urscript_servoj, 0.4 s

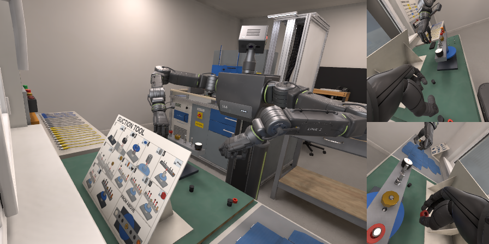R joints 100 44 -112 103 103 -36 -17, 520 -90 974, 3 1 -100, 39 92 2, 12, tips 12 25 105, 20 48 105, 5 51 105, -8 34 52, -18 33 47. L joints 67 71 -72 113 107 -57 -17, 441 211 982, -21 -16 -96, -57 82 0, 17, tips 14 -19 90, 14 -60 92, 5 -37 62, -8 -34 55, -18 -33 50. Torso joints 739. Base. Camera 998 533 1273, -66 -70 -27, -74 67 8
servoj([1.7440, 0.7720, -1.9545, 1.7923, 1.8012, -0.6324, -0.2895]) # right
rq_move(218) # right
set_thumb([0.012, 0.025, 0.105]) # right
set_index([0.020, 0.048, 0.105]) # right
set_middle([0.005, 0.051, 0.105]) # right
set_ring([-0.008, 0.034, 0.052]) # right
set_little([-0.018, 0.033, 0.047]) # right
servoj([1.1672, 1.2400, -1.2554, 1.9675, 1.8614, -0.9941, -0.2965]) # left
rq_move(202) # left
set_thumb([0.014, -0.019, 0.090]) # left
set_index([0.014, -0.060, 0.092]) # left
set_middle([0.005, -0.037, 0.062]) # left
set_ring([-0.008, -0.034, 0.055]) # left
set_little([-0.018, -0.033, 0.050]) # left
set_torso([0.739])
set_base([0.000, 0.000, 0.0000])

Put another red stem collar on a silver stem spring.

servoj([1.9845, 0.6965, -2.0359, 2.1319, 1.4095, -0.6531, 0.5365]) # right
rq_move(255) # right
set_thumb([0.013, 0.030, 0.103]) # right
set_index([0.019, 0.046, 0.105]) # right
set_middle([0.006, 0.048, 0.105]) # right
set_ring([-0.009, 0.035, 0.052]) # right
servoj([1.1691, 1.2392, -1.2549, 1.9675, 1.8605, -0.9957, -0.2945]) # left
rq_move(200) # left
set_thumb([0.013, -0.019, 0.091]) # left
